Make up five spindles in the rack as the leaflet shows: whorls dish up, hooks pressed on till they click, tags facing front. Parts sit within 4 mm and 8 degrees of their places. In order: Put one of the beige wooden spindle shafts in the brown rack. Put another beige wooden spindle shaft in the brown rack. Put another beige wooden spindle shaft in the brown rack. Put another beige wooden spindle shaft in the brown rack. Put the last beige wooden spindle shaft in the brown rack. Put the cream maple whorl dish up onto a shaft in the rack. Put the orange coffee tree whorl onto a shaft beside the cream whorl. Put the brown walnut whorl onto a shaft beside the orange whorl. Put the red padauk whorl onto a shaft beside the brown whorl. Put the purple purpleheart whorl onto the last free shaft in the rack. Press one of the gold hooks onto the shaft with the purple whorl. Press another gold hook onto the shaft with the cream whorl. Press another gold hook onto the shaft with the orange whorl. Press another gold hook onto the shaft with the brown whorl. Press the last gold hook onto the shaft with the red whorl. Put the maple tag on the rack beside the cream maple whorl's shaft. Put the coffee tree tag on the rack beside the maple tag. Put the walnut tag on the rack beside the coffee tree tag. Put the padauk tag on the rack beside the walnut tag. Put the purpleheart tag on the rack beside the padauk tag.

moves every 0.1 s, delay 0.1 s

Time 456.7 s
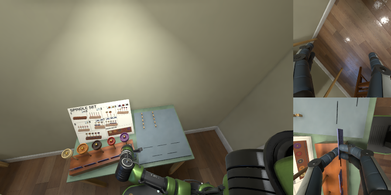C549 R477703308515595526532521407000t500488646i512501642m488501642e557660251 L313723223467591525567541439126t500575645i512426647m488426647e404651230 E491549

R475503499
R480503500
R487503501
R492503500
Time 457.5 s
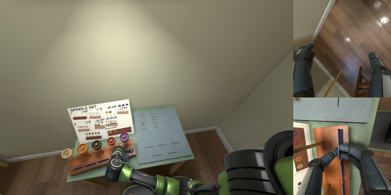C549 R466705307514596526532520408000t500488646i512501642m488501642e547659253 L313723223467591525567541439126t500575645i512426647m488426647e404651230 E491549

R501499500502500501500
R501499500503499502500
R501500499504499502500
R501500499504499502500
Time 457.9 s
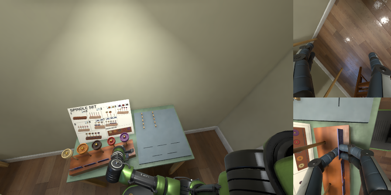C549 R466705308512595528532523408000t500488646i512501642m488501642e548660253 L313723223467591525567541439126t500575645i512426647m488426647e404651230 E491549

R501500499504499501500
R501500499503499501500
R501500499503499501500
hold
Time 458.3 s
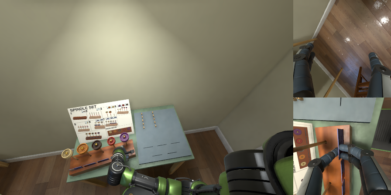C549 R466705307511594532533527410000t500488646i512501642m488501642e549660253 L312723223467591525567541439126t500575645i512426647m488426647e404651230 E491549

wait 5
R501500499
hold
R501501499
R502501499
hold
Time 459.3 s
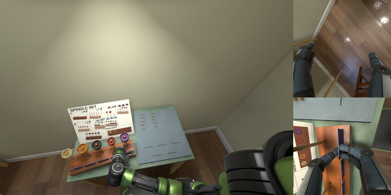C549 R466705307510594533533528410000t500488646i512501642m488501642e550660252 L313723223467591525567541439126t500575645i512426647m488426647e404651230 E491549

R501501499
R501501500
R501502500
R501502500
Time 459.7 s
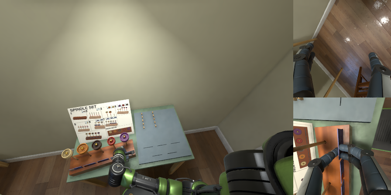C549 R466706307510594533533528410000t500488646i512501642m488501642e550660252 L313723223467591525567541439126t500575645i512426647m488426647e404651230 E491549

R501502499
R501502499
R501503499
R501503499
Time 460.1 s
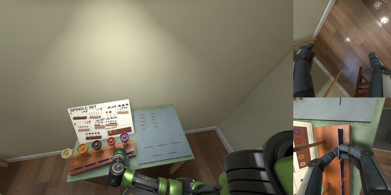C549 R466707307510594533533528410000t500488646i512501642m488501642e550660252 L313723223467591525567541439126t500575645i512426647m488426647e404651230 E491549

R501503499
R501502499
R501502499
R501502499
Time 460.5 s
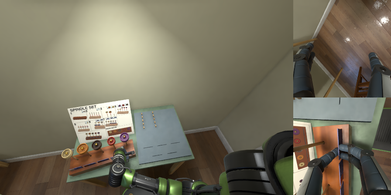C549 R466708307510594533533528410000t500488646i512501642m488501642e550660252 L313723223467591525567541439126t500575645i512426647m488426647e404651230 E491549

hold
R501501500
hold
hold
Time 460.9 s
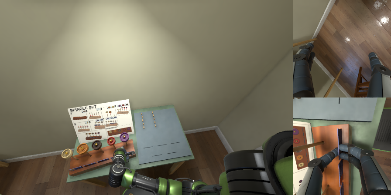C549 R466708307510594533533529410000t500488646i512501642m488501642e550660252 L313723223467591525567541439126t500575645i512426647m488426647e404651230 E491549

R501499499
hold
hold
hold
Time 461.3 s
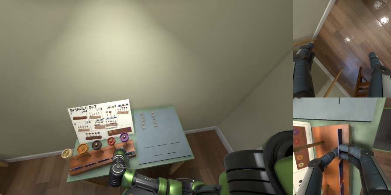C549 R466708307510594533533528410000t500488646i512501642m488501642e550660252 L313723223467591525567541439126t500575645i512426647m488426647e404651230 E491549

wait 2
Rt500497499i500503502m500503502
hold
Rt500497499i500504502m500504502
Rt500497499
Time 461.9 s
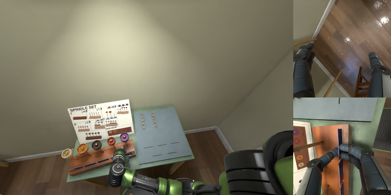C549 R466708307510594533533528410000t500485646i512503643m488503643e550660252 L313723223467591525567541439126t500575645i512426647m488426647e404651230 E491549

Rt500496499i500500501m500500501
Rt500495500i500499500m500499500
Rt500494501i500499500m500499500
Rt500495501
